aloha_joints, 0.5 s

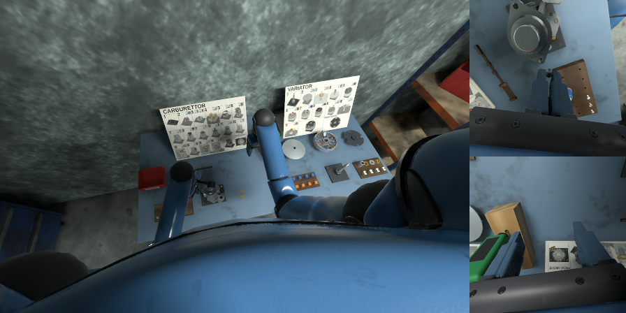R joints -3 9 103 0 -112 -9, 479 -195 195, 0 0 -100, -20 98 0, 70. L joints -21 -10 116 0 -103 79, 358 107 152, 4 -2 -100, -85 53 -4, 8. Torso joints 844. Base. Camera 93 -13 930, 45 -9 -89, -20 -98 0
[-0.368, -0.175, 2.021, 0.006, -1.806, 1.381, 0.08, -0.051, 0.149, 1.800, 0.001, -1.949, -0.155, 0.74, 0.844, 0.000, 0.000, 0.000]

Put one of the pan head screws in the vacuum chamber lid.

[-0.406, -0.141, 1.962, 0.000, -1.784, 1.465, 0.00, -0.050, 0.149, 1.799, 0.002, -1.949, -0.155, 0.74, 0.844, 0.000, 0.000, 0.000]
